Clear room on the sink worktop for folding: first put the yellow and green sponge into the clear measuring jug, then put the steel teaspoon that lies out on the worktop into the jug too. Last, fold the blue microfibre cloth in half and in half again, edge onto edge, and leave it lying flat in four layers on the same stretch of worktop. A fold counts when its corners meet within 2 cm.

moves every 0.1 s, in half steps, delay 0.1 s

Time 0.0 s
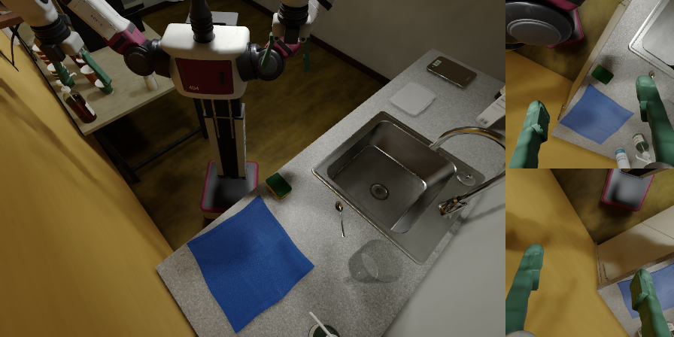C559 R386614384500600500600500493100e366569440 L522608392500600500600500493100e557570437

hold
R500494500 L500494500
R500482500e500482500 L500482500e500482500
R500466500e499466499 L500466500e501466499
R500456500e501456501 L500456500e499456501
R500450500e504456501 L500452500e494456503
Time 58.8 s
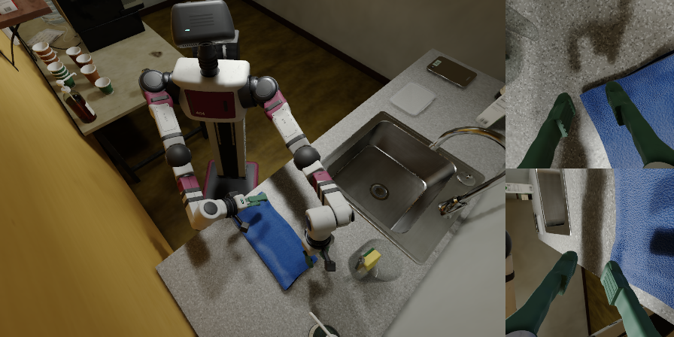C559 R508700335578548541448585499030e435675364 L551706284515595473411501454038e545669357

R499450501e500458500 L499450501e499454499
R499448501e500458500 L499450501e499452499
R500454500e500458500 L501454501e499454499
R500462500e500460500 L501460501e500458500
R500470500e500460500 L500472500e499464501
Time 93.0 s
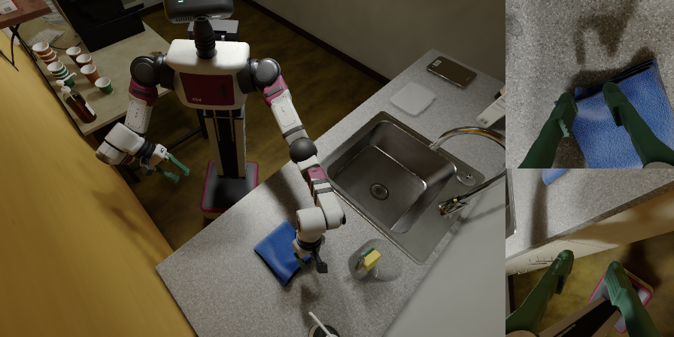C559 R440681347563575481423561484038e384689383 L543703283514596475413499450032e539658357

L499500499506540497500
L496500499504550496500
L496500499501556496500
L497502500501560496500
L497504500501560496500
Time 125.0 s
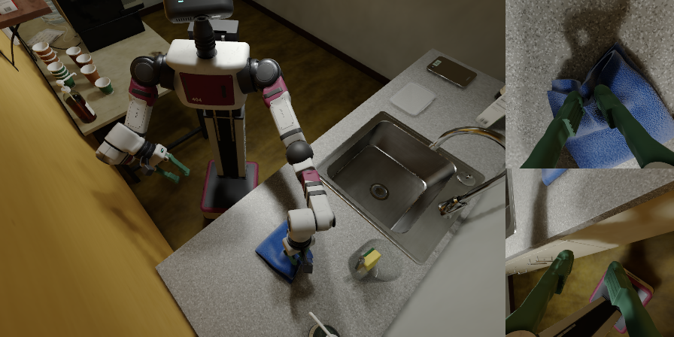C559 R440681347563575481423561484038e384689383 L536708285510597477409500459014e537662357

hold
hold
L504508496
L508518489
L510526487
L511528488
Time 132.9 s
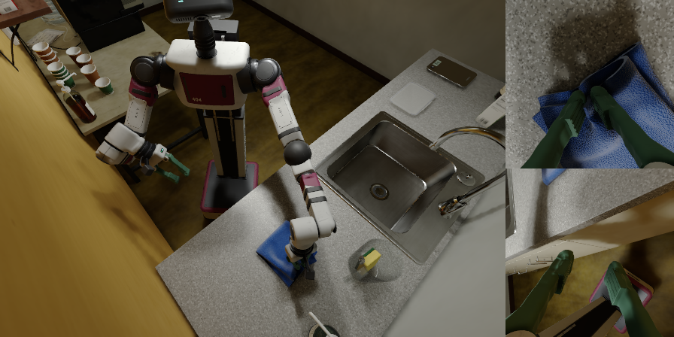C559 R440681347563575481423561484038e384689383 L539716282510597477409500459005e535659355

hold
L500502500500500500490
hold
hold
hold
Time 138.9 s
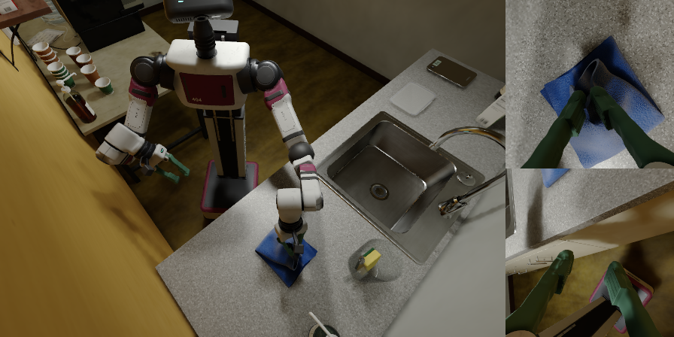C559 R440681347563575481423561484038e384689383 L532699290516591462408499460004e541672363

hold
hold
L494490506500498500500
L489480514
L483472520500496500500
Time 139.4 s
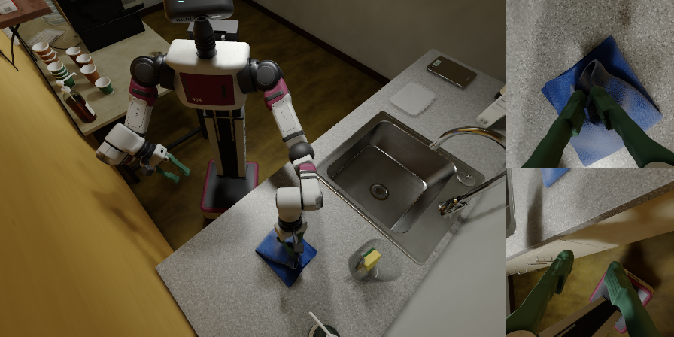C559 R440681347563575481423561484038e384689383 L531698290516591462409499459004e541672363

L481470526501494501500
L481476523
L485484519501496501500
L490492510
L497498503
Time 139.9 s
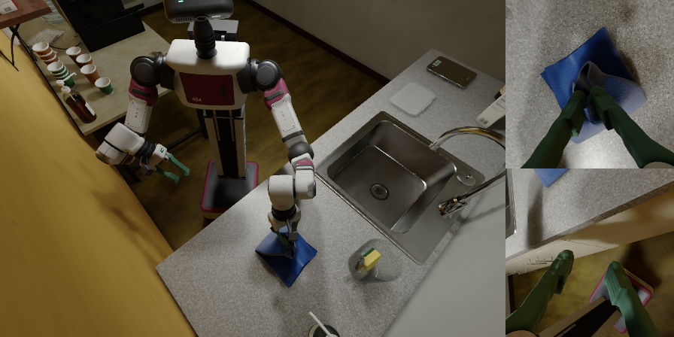C559 R440681347563575481423561484038e384689383 L526692296517591463410499456004e541672363

hold
hold
hold
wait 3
L495494509502498510500
L488490519503496523500
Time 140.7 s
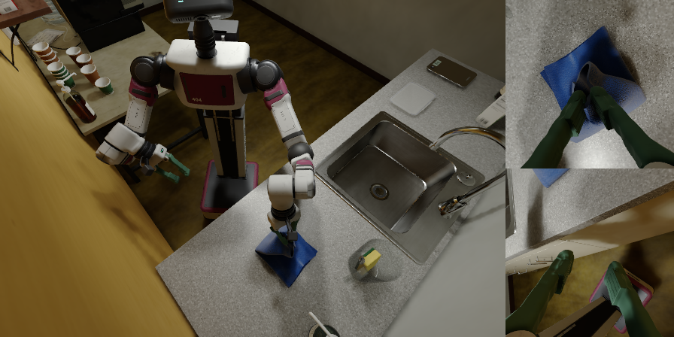C559 R440681347563575481423561484038e384689383 L526692296516592464411498455004e540672363

L478488532508494535500
L471490542512494542500
L461498549518494545500
L456508552523496545500
L456522552529494542500
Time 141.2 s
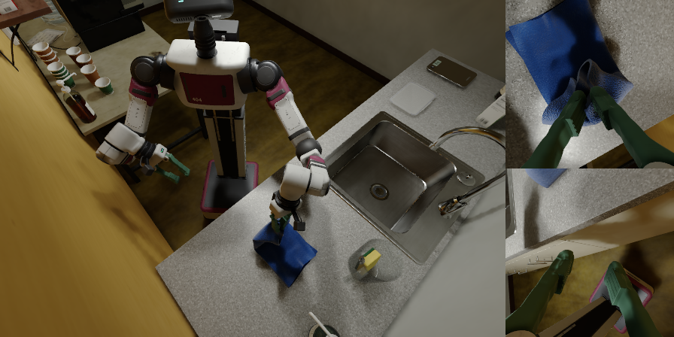C559 R440681347563575481423561484038e384689383 L518690307485595474419473449004e547670366

L460536553533494538500
L457550553535496533500
L456560552536496529500
L454564550534498525500
L458562546530500521500
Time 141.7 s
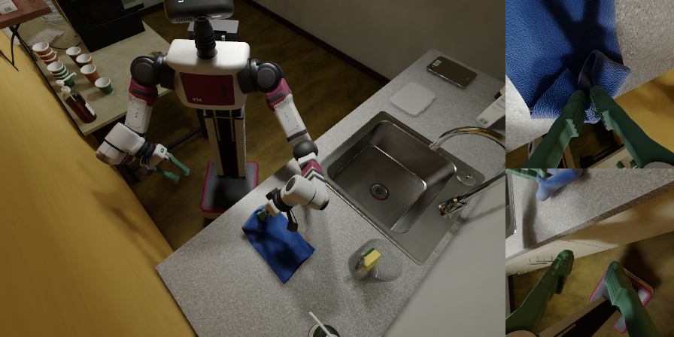C559 R440681347563575481423561484038e384689383 L507703321455589503431468435004e547678371

L467552537523502517500
L476536527514504511500
L488518516507502504500
hold
hold
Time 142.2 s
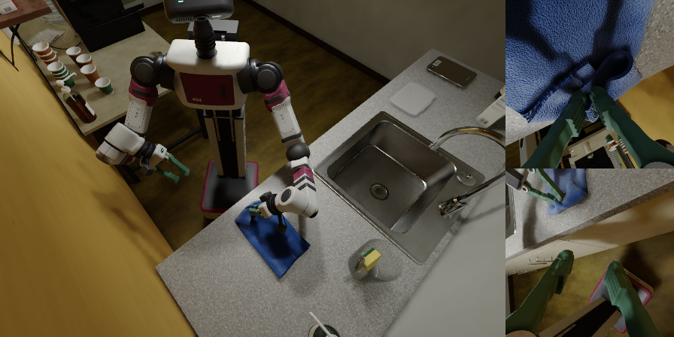C559 R440681347563575481423561484038e384689383 L500713329446583517434471431004e542686375

L500500500
L500500500500500500526
hold
hold
hold
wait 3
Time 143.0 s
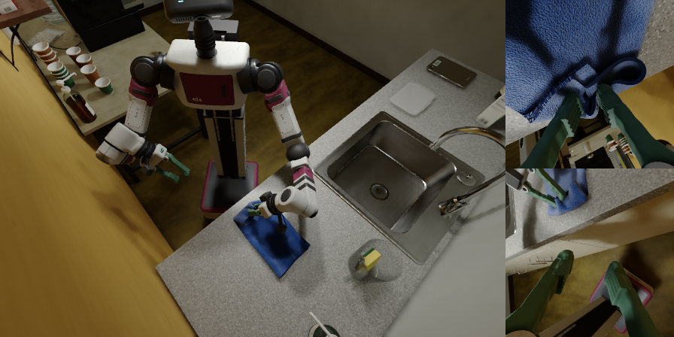C559 R440681347563575481423561484038e384689383 L500713329446583517434471431022e542686375

hold
L500496500
L500480500496498501500
L503462494492496500507
L512444481487494496500
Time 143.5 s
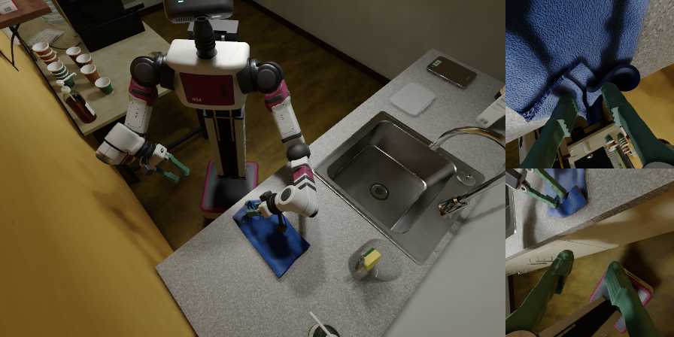C559 R440681347563575481423561484038e384689383 L500710329446583515434469431030e543685375

L521432470483492492510
L522442468484492490500
L519462474489494492500
L511482486
L503494494499498499500
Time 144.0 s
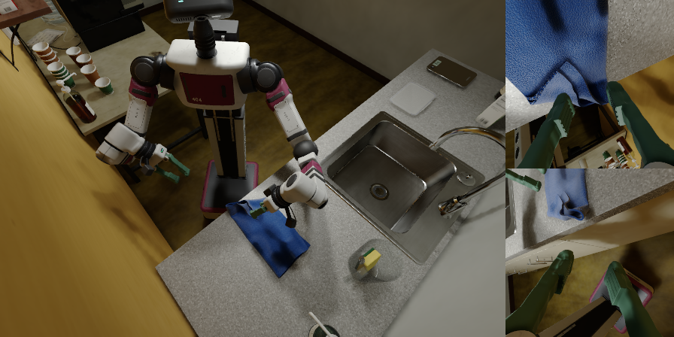C559 R440681347563575481423561484038e384689383 L504696322451587501436465431040e547678371

hold
hold
hold
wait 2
L501502499499500499510
L510506487496504493500
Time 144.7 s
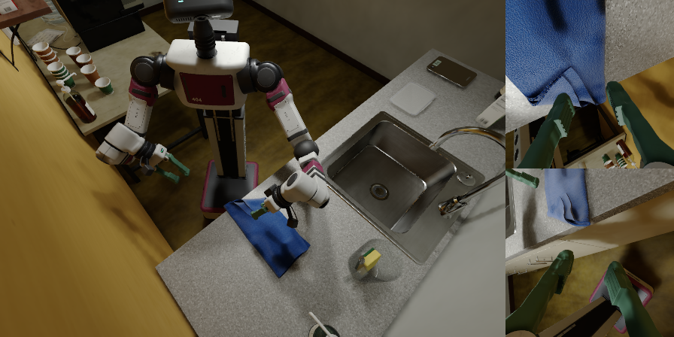C559 R440681347563575481423561484038e384689383 L505696321452588500437465431040e547677370

L521512473490506485500
L536522454484510473500
L551530438481512462500
L562534429481512457500
L567536428484510454500
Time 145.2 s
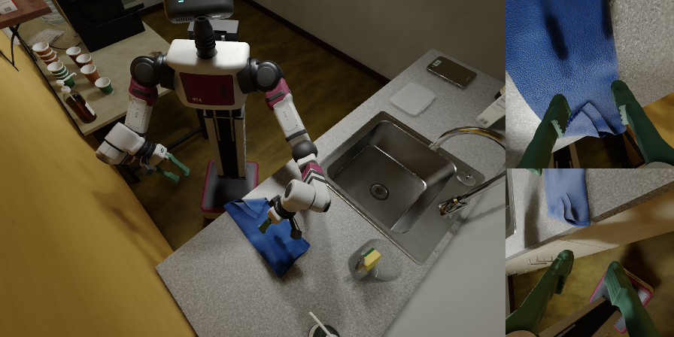C559 R440681347563575481423561484038e384689383 L514702310473596492424473441050e545674367

L565538429486508454500
L560540435488508458500
L543542450494508469500
L526542464497506480500
L512536481498502490500
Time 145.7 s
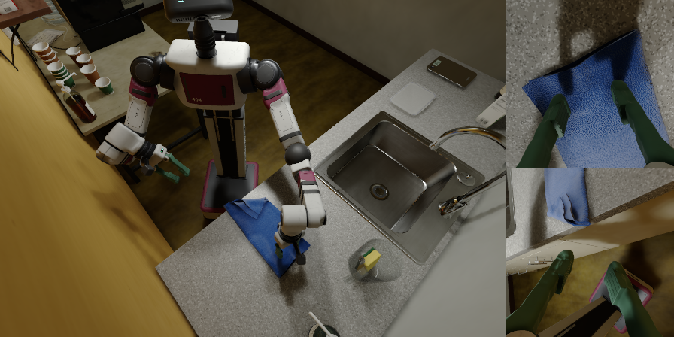C559 R440681347563575481423561484038e384689383 L529713293506599485414498449050e537669360

L506526494501498499518
L501514499
L501504501500500500500
L504504504
L507504507
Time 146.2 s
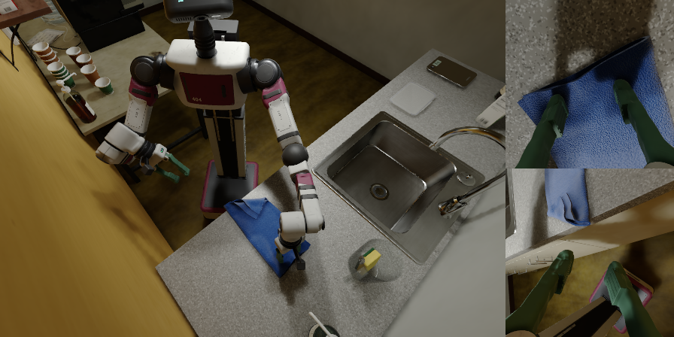C559 R440681347563575481423561484038e384689383 L531718292508599485414500449059e535668359

L506504508
L507504507
L514502494500498500500
L521502478
L528502468497502497500
